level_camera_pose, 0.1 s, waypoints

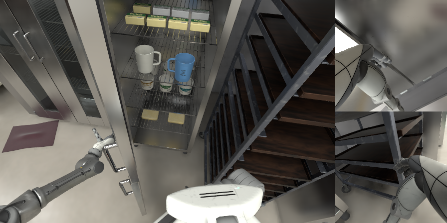R 280 1323 392, 2 66 75, 100 -5 3, 104, tips 7 -23 126, 25 126 126, 7 126 127, -11 127 122. L -306 806 539, -33 0 94, -94 0 -33, 104, tips 9 10 133, 25 -112 135, 6 -109 136, -11 -113 131. Camera 1744, 4 77 64, 100 -5 0
R570831348502566575600495503104t500500500i500500500m500500500r500500500 L424701385467500594406500467104t500500500i500500500m500500500r500500500

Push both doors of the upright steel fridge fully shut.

R570831348502566575600495502104t500499500m500501500r500501500 L428702385467501594406500467104m501497499
